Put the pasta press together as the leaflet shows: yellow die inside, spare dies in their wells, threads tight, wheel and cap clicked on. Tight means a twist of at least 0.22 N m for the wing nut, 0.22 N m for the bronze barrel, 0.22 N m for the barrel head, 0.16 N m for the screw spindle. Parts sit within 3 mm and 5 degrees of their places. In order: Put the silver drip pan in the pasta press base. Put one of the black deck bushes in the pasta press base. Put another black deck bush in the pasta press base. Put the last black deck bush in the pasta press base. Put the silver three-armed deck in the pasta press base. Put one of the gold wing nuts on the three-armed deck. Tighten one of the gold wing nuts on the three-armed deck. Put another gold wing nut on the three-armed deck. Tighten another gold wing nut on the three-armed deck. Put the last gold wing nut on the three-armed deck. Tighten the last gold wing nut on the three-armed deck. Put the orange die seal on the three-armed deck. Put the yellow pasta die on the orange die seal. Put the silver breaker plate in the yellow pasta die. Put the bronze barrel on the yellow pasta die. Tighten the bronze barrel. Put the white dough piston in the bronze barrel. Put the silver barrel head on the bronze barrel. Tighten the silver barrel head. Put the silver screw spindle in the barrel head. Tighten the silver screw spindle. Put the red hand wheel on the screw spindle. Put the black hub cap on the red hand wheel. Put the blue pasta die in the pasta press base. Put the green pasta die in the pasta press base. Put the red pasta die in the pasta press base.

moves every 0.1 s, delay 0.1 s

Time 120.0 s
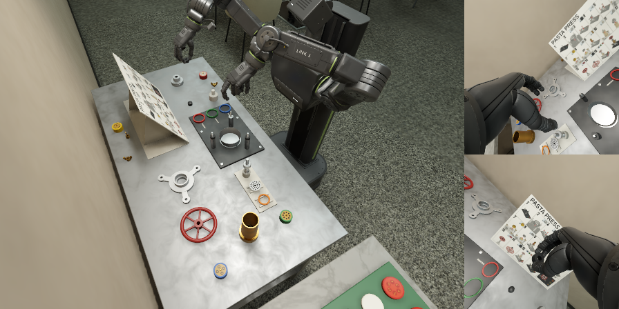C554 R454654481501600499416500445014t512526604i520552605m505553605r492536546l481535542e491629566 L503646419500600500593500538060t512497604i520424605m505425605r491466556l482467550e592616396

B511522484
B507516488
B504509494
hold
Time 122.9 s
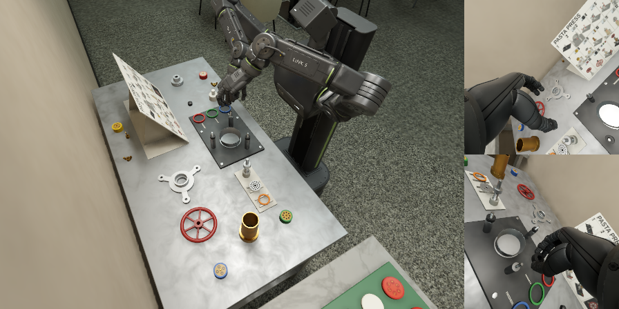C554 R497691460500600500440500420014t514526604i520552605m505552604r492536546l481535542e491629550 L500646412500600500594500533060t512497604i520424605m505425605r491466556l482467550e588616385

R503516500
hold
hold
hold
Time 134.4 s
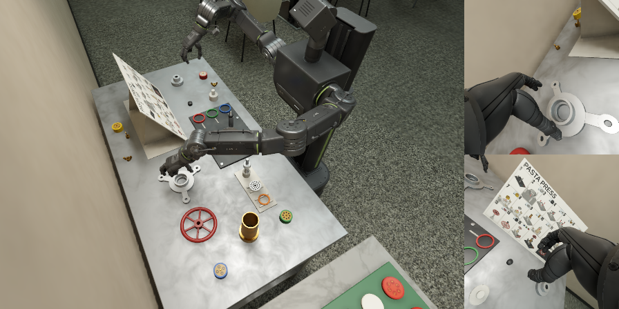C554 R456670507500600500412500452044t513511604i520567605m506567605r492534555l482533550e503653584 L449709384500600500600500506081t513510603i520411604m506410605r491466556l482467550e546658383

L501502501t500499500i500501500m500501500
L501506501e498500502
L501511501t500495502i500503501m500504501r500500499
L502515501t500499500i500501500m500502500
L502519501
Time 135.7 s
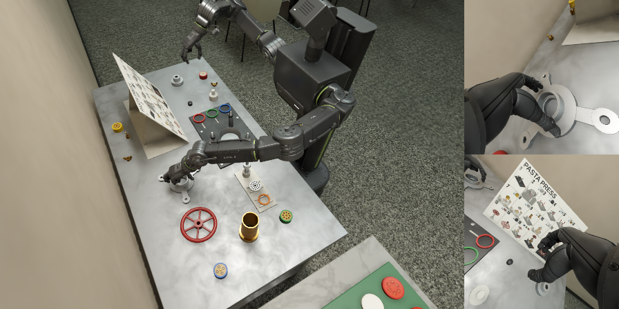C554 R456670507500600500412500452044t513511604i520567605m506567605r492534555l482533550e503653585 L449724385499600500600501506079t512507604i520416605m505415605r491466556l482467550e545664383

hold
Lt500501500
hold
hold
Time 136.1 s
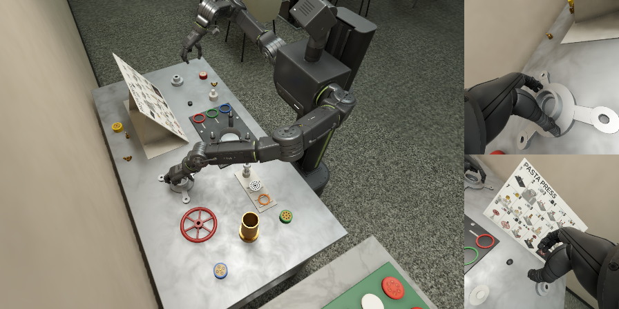C554 R456670507500600500412500452044t513511604i520567605m506567605r492534555l482533550e503653585 L449725384499600500600501506079t513507604i520416605m505415605r491466556l482467550e545665382

hold
Lt500499500
hold
hold
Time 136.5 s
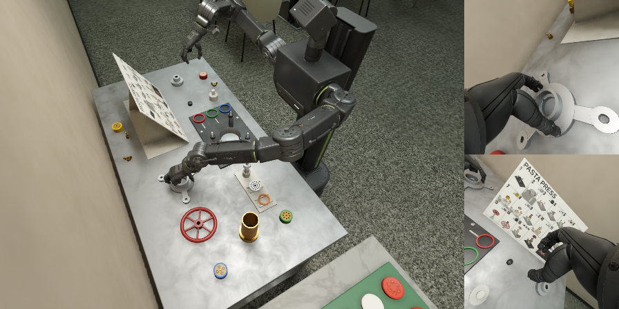C554 R456670507500600500412500452044t513511604i520567605m506567605r492534555l482533550e503653585 L449725384499600500600501506078t513506604i520416605m505415605r491466556l482467550e545665382

Lt500494500i500506500m500506500
Lt500488500i500512500m500512500
Lt500487500i500512500m500513500
Lt500497500i500501500m500502500
Lt500488500i499504500m500504500r500500498l500500499
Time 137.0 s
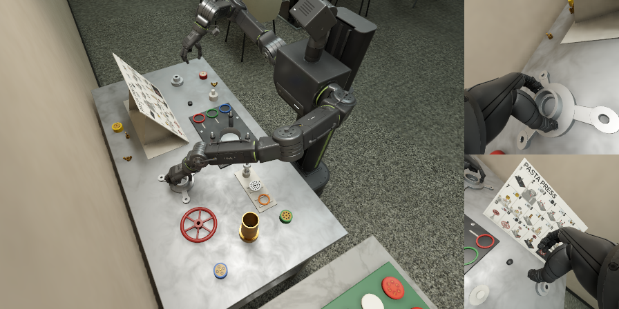C554 R456670507500600500412500452044t513511604i520567605m506567605r492534555l482533550e503653584 L449725384499600500600501506059t513497604i520426605m505425605r491466556l482467550e545665382

Lt501477498i499509500m500508499l501500498
Lt502469495i499514499m500514498r500500497
Lt502472496i499514500l501500498
Lt503469494i499518498m499516497r500500498l501500498
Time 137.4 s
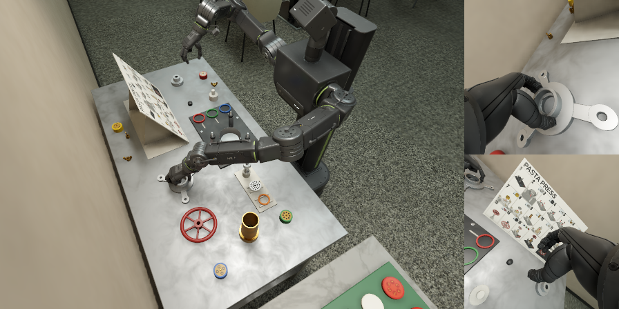C554 R456670507500600500412500452044t513511604i520567605m506567605r492534555l482533550e503653584 L449725384499600500600501506053t512492605i520427605m505427605r491466553l483467548e545665382

Lt503471494r500500498
Li499517498r500500498l500500498
L502499500t502472495i499516499m500514498r500500498l500500498
Lt502474496i499514499m500513498r500500498
Lt502477496i499512499m500511498r500500498l500499498
Lt502481497i499511499m500509498r500499498
Lt502483498i499509500m500508499r500499498
Lt502482498i499511500m500509499l500499499
Lt502477497i499513499m500511498r500499499
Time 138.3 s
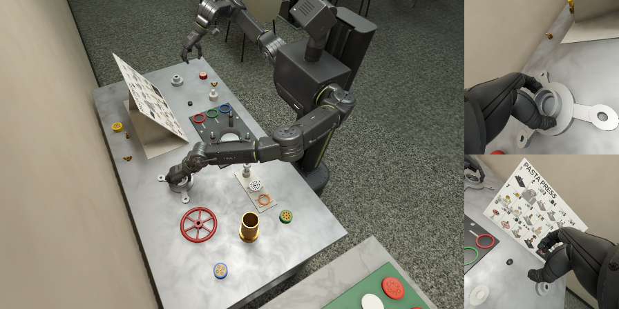C554 R456670507500600500412500452044t513511604i520567605m506567605r492534555l482533550e503653585 L449725384499600500600501506053t512493604i520427606m505428605r492465548l482466543e545665382

L501497500t502476497r500499499
L501491500m500512498l500499499
L502483500r500499499
L502472500
L502463500e501482503
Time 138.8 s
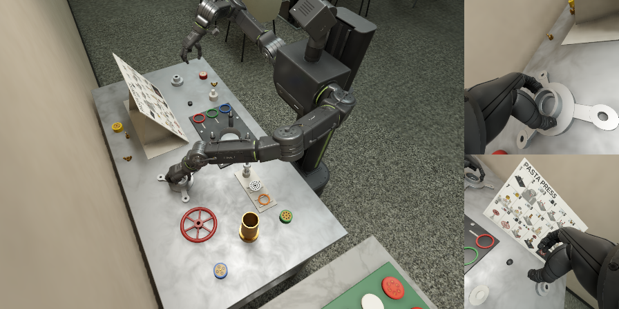C554 R456670507500600500412500452044t513511604i520567605m506567605r492534555l482533550e503653585 L449722384499600500600501506053t513493605i520428605m505428605r492464547l482465542e546663382

L501455500e501480504
L501451501e501479505
L502448502e501479505
L505449503500499500500e503478504
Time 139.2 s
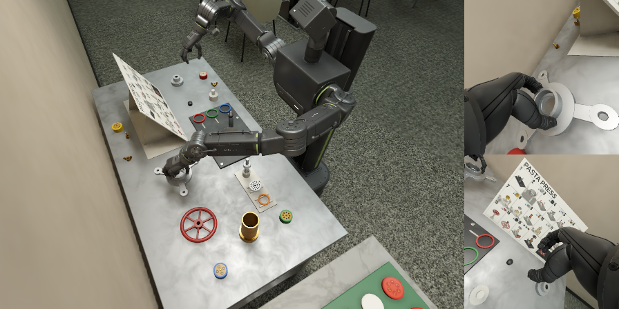C554 R456670507500600500412500452044t513511604i520567605m506567605r492534555l482533550e503653584 L449710384499600500600501506053t513493605i520428605m505428605r492464547l482465542e547658383

L512453508500497500500e509473501
L520458515500494500500
L527469523500491500500
L532480529500489500500
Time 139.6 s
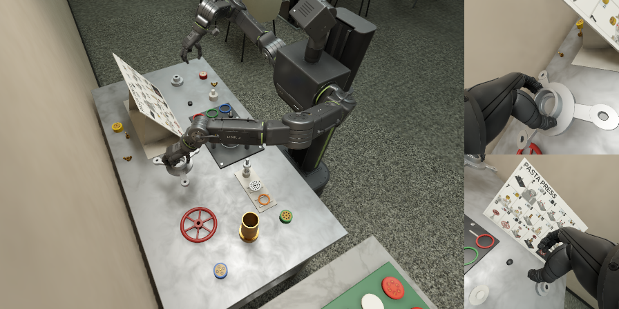C554 R456670507500600500412500452044t513511604i520567605m506567605r492534555l482533550e503653584 L453695388499600500599501511053t513493605i520428605m505429605r492464547l482465542e552647382

L534489533500487500500
L535493534501487499500e519468503
L536494534501486499500
L538494534501486499500
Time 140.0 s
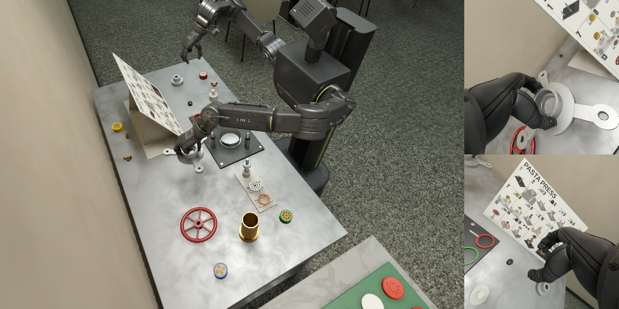C554 R456670507500600500412500452044t513511604i520567605m506567605r492534555l482533550e503653584 L463692399499600500597501525053t513493605i520428605m505429605r492464547l482465542e558637382

L538495535500486500500
L538497536500486500500
L536498537500486499500e508476515
L534499538500486499500e504477519
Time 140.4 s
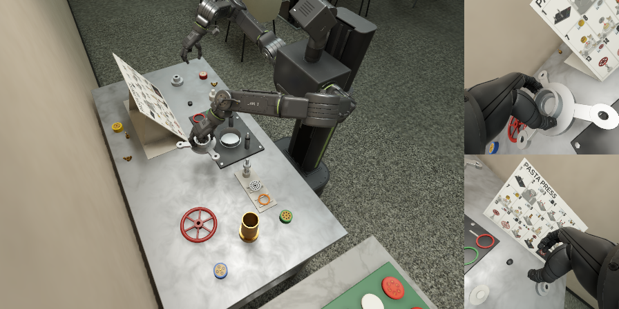C554 R456670507500600500412500452044t513511604i520567605m506567605r492534555l482533550e503653584 L474691408499600499593502538053t513493605i520428605m505429605r492464547l482465542e562630384

L532498539501487499500e501478521
L531498540500487500500e499480523
L531498539500487500500e498481524
L531499538500486500500e497483525
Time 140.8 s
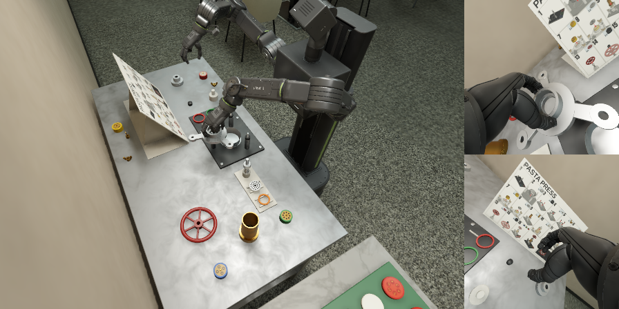C554 R456670507500600500412500452044t513511604i520567605m506567605r492534555l482533550e503653584 L484691420499600499586501551053t513493605i520428605m505429605r492464547l482465542e564623390

L531499537501486499500e497483526
L531500537501487499500
L529504534500488499500
L524508529500490499500
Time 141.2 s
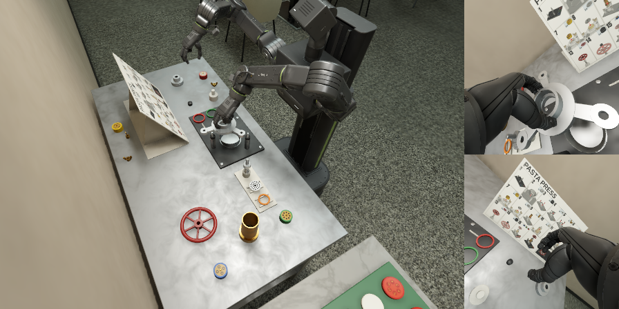C554 R456670507500600500412500452044t513511604i520567605m506567605r492534555l482533550e503653584 L494691433499600500577501564053t513493605i520428605m505429605r492464547l482465542e563616400

L516512519
L509513510
L504510504
hold
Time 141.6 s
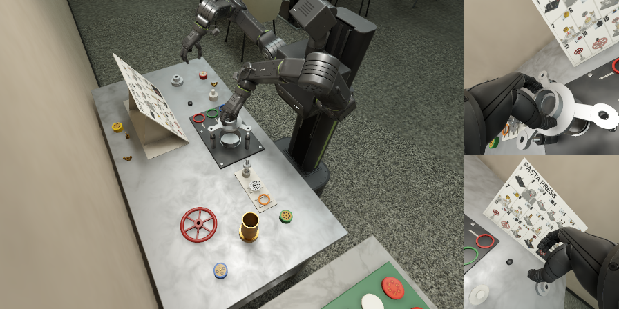C554 R456670507500600500412500452044t513511604i520567605m506567605r492534555l482533550e503653584 L498695438500600499573501568053t513493605i520428605m505429605r492464547l482465542e561615404

L502501500
hold
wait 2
L501499500501500501500
L501500499
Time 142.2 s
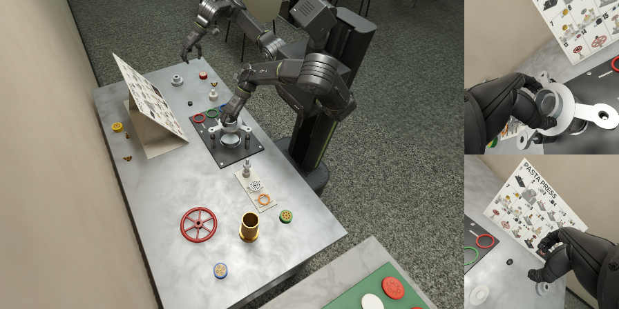C554 R456670507500600500412500452044t513511604i520567605m506567605r492534555l482533550e503653584 L498696438500600500573500568053t513493605i520428605m505429605r492464547l482465542e560616404

L502501499502501502500
L502501498502501502500
L502502498502501502500
L502502499
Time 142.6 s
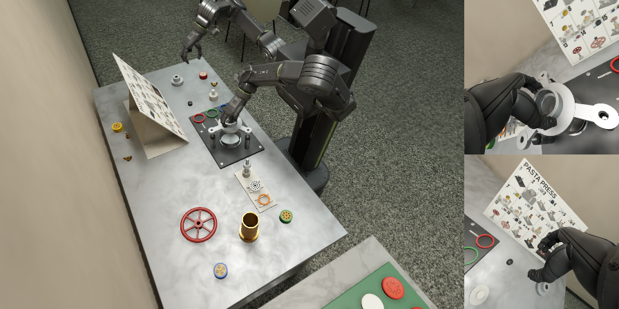C554 R456670507500600500412500452044t513511604i520567605m506567605r492534555l482533550e503653584 L498697438498600501574500568053t513493605i520428605m505429605r492464547l482465542e560616403

L502503500
hold
L501502500
L501501500t501475496i498513499m501510498
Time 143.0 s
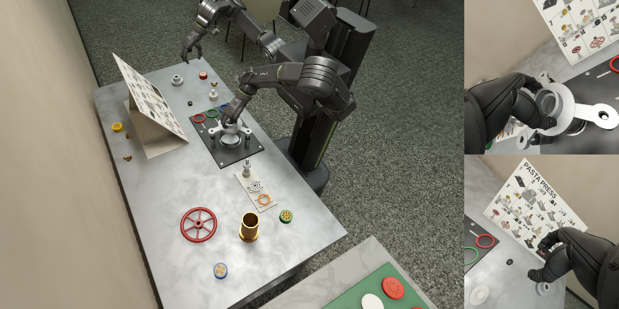C554 R456670507500600500412500452044t513511604i520567605m506567605r492534555l482533550e503653584 L498698438498600502574500567053t513493605i520428605m505429605r492464547l482465542e560617403

L501501500
L501501500
L501501500
L501501500
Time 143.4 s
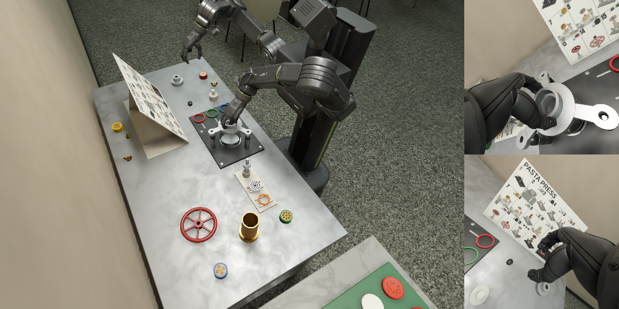C554 R456670507500600500412500452044t513511604i520567605m506567605r492534555l482533550e503653584 L498699438498600502574500568053t513493605i520428605m506429605r492464547l482465542e560617403

L501501500
L501502499
L501503499e498500503
L501504499
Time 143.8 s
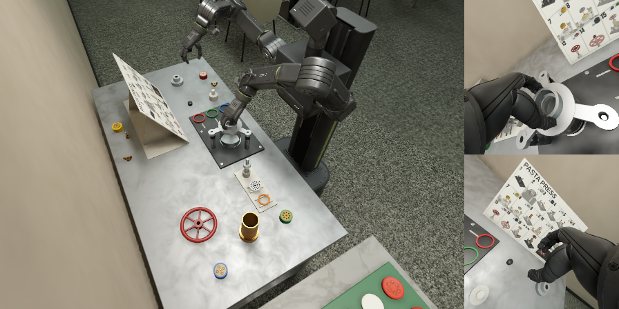C554 R456670507500600500412500452044t513511604i520567605m506567605r492534555l482533550e503653584 L498700438498600502574500567053t512493605i520428605m506429605r492464547l482465542e559617403

L501505499
L501505499
L501505499
L501504499
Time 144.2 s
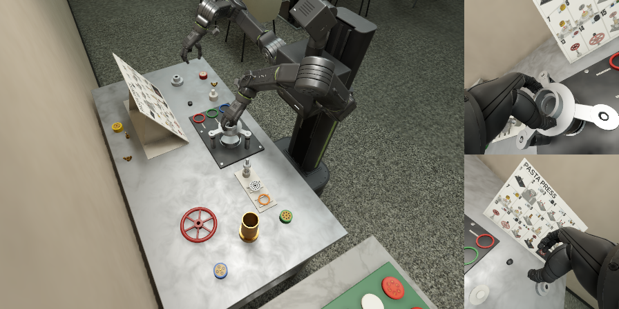C554 R456670507500600500412500452044t513511604i520567605m506567605r492534555l482533550e503653584 L498702438498600502574500567053t512493605i520428605m506429605r492464547l482465542e558618404

L501503499
L501503499500500501500
L501502500
L501502500e496505497
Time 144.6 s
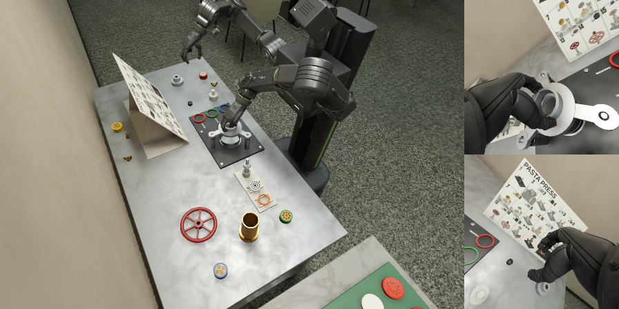C554 R456670507500600500412500452044t513511604i520567605m506567605r492534555l482533550e503653584 L498703438497600502574500567051t512493604i520429605m506429605r492464547l482465542e558618404

L501503500t503475496i498513499m500511499e495508494
L501498499e500500501
hold
hold
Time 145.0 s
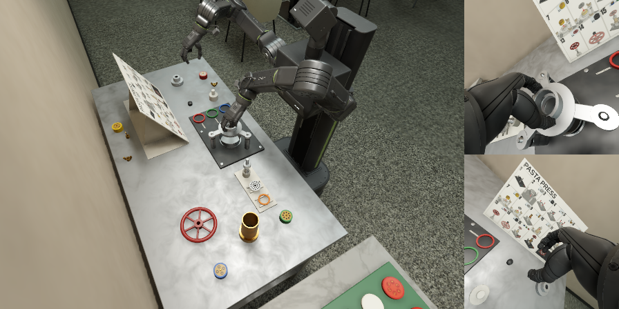C554 R456670507500600500412500452044t513511604i520567605m506567605r492534555l482533550e503653584 L498703438497600502574501567049t512492604i519429605m506431605r492464547l482465542e557619402

L501499500
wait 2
L501500500t503482498i499509499m499507498
Lt501495500i500503500m500502500
Lt500501500i500499500m500499500
Lt500501500i500499500m501499500
Lt500501500i500498500m500498500
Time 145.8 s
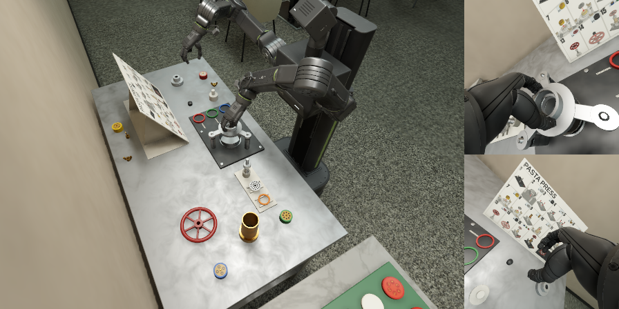C554 R456670507500600500412500452044t513511604i520567605m506567605r492534555l482533550e503653584 L498703438497600502574501567053t511494604i519428605m506429605r492464547l482465542e557618404

Lt500502500i500498500m500498500
Lt501506500i500494500m500494500r500501502l500501501
Lt501511500i500489500m500489500r500501504l500502504
Lm499490500r500501504l500502506
Li500495500r500501505
L501497500t500501500r500501504l500500504
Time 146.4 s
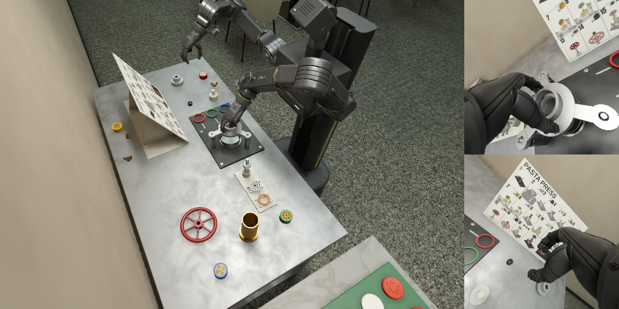C554 R456670507500600500412500452044t513511604i520567605m506567605r492534555l482533550e503653584 L498703438497600502574501567074t512504605i519417605m506419606r492465550l482467546e557618404

L501489500r500501504l500500502
L501479500
L502468498500501500500
L503461493500502500500
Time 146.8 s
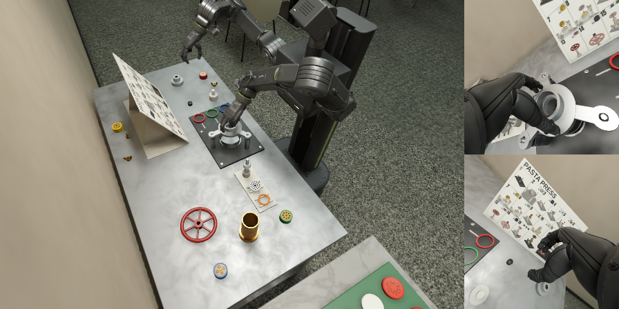C554 R456670507500600500412500452044t513511604i520567605m506567605r492534555l482533550e503653584 L498701438497600502574501568076t512505605i519416606m505417605r492466555l482467549e559617403

L506458482500504500500
L509460470499507499500e538495472
L513464459499510499500t500494501i500502500m500503500e544500465
L515470453499512499500t500498500m500502500e547506461
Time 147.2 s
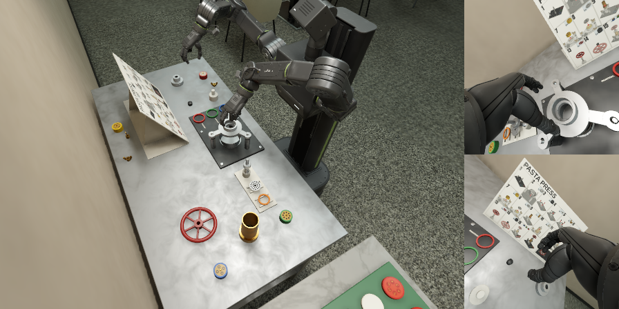C554 R456670508500600500412500452044t513511604i520567605m506567605r492534555l482533550e503653584 L499688434497600502576501565076t512505605i519416606m505417605r492466555l482467549e567615398

L517474450499512500500t500497501
L517476450499512500500t500491501i500504501m500504500r500500498l500500499
L517477449499512500500t500498500i501504500r500500501l500500501
L517477449499513499500t500500499m500505500r500500501
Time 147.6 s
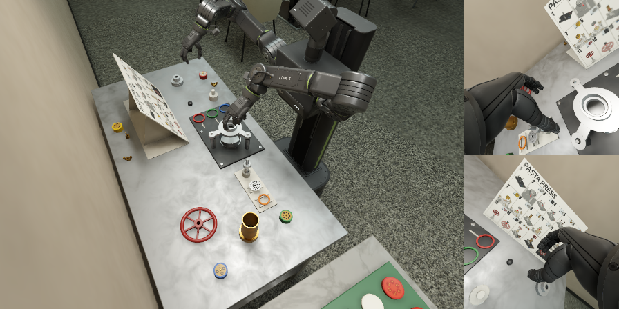C554 R456670507500600500412500452044t513511604i520567605m506567605r492534555l482533550e503653584 L504678417498600502585501553066t512498606i519420606m505421605r492466554l482467549e586619382

L517477448499513499500t500503498r500500501e543524471
L517477449499512499500t500500499i500502499m500504500
L515478453499511500500t500497500i500503500
L513481458499510500500t500495500i500504500m500505500
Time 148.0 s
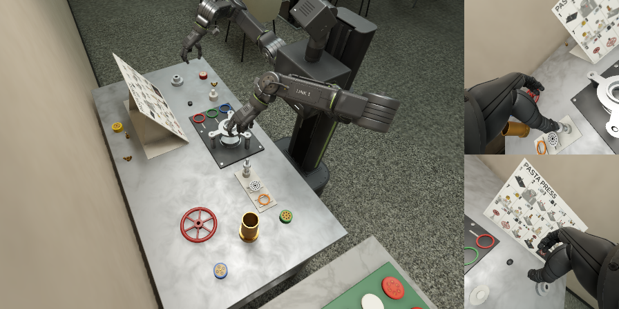C554 R456670507500600500412500452044t513511604i520567605m506567605r492534555l482533550e503653584 L508672402499600501591500542063t512499604i520423606m505424605r492466556l482467550e596625375

L510484467499508500500i500505500
L507488475499506500500t500496500
L505493486t500499500i499500500
Lt501492500i499503500m500504499r500500499l500500499
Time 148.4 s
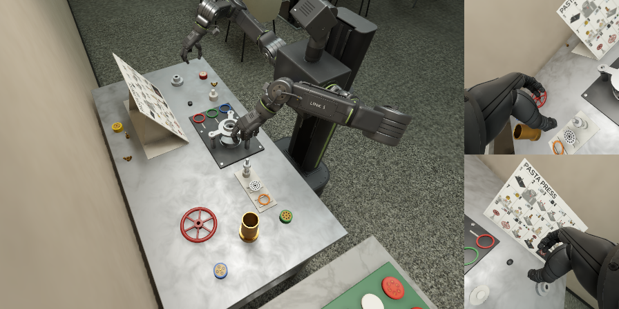C554 R456670507500600500412500452044t513511604i520567605m506567605r492534555l482533550e503653584 L511667391499600501594501533053t512495605i520429605m505429605r492466555l482467550e604632370

Lt500498500i500501500m501500500r499500500
Lt500495500i500503500m500502500r500500499
Lt500502500i501499500m500498500r500500501
Ll500500501
R501497500 L501497500i500499500e499495502
R501490500e500490500 L501490500e499488502
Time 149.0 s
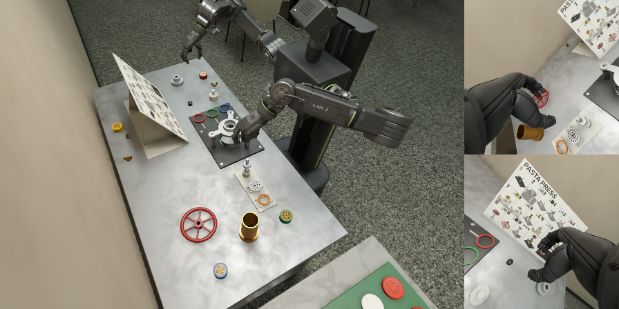C554 R456670507500600500412500452044t513511604i520567605m506567605r492534555l482533550e503653584 L512666389499600500595501532050t513491605i520429605m505430605r492466556l482467550e604632369

R501480500e500481499 L501481500e499479502
R501471500e500473499 L501471500e499473501
R501465500e500468498 L502465500e499470501
R501466500e500468499 L501466500e498470501
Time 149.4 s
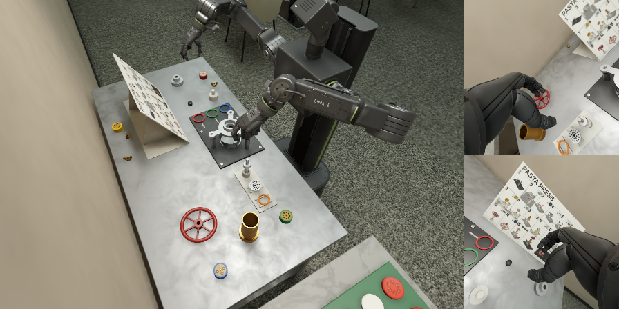C554 R456666507500600500412500452044t513511604i520567605m506567605r492534555l482533550e503649584 L512661389499600500595501532050t513492605i520429605m505429605r492466556l482467550e605627370

R501468500e500470499 L501469500e499471500
R502471500e500472500 L501472500e498471500
R501476501e500474501 L501476500e499472499
Le499480499
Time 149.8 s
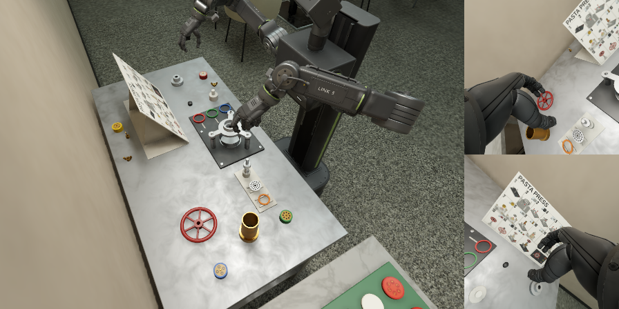C554 R456654507500600500412500452044t513511604i520567605m506567605r492534555l482533550e503637584 L511650389499600500595501532050t513492605i520429605m505429605r492466556l482467550e605616370

R501492501
hold
hold
hold
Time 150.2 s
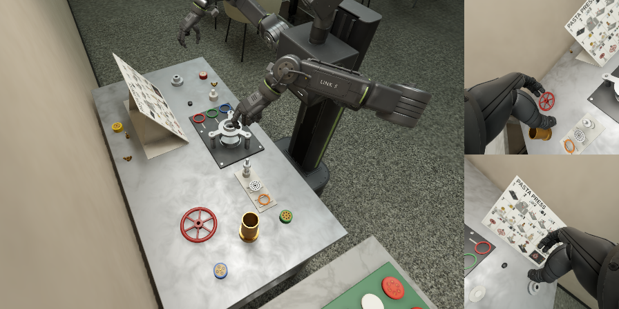C554 R456652507500600500412500452044t513511604i520567605m506567605r492534555l482533550e503635584 L512648389499600500595501532050t513492605i520429605m505429605r492466556l482467550e605613370

hold
B497500500
B486500500
R502499500 B475500500
B471500500
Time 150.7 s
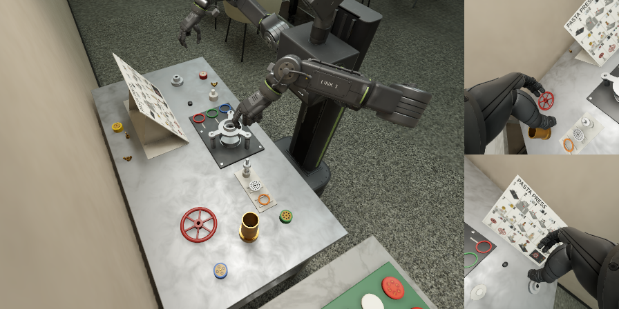C554 R458652508501600500412501452044t513511604i520567605m506567605r492534555l482533550e505634585 L513648390500600501595500532050t513492605i520429605m505429605r492466556l482467550e606613371

L506496503499500500500 B479500500
hold
hold
L494503496
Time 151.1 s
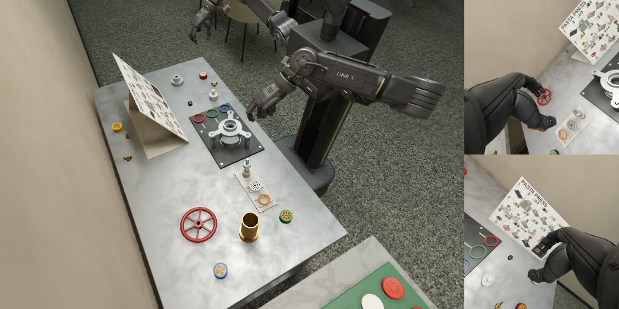C554 R467651513500600499412499452044t513511604i520567605m506567605r492534555l482533550e513634589 L522647395499600499595501532050t513492605i520429605m505429605r492466556l482467550e614613375

hold
hold
hold
hold
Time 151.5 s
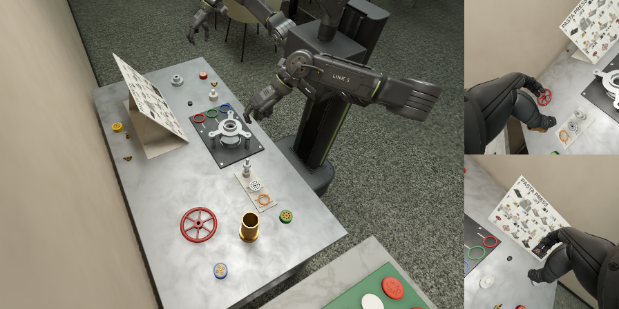C554 R466651513500600500412500452044t513511604i520567605m506567605r492534555l482533550e512634589 L521647394500600500595501532050t513492605i520429605m505429605r492466556l482467550e613613375

hold
R501505502500496500500
R503510506500492500500
R504518511500487500500
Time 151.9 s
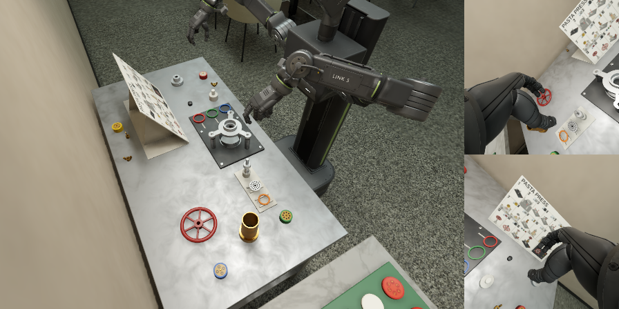C554 R465652512500600500413500451044t513511604i520567605m506567605r492534555l482533550e512635589 L520647394500600500595500532050t513492605i520429605m505429605r492466556l482467550e613613375

R503524515500484500500
R503529518500481500500
R504532520500479500500t500501500
R505534520500478500500e514542513 Le499500500
